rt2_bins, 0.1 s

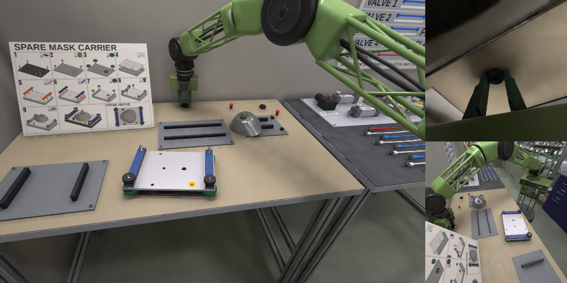R 1128 -171 4, 0 0 -100, -78 -63 0, 29. Base. Camera 500 435 446, 49 -65 -58, -77 -64 6

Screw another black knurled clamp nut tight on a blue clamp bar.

0 127 130 135 128 128 132 253 128 128 128
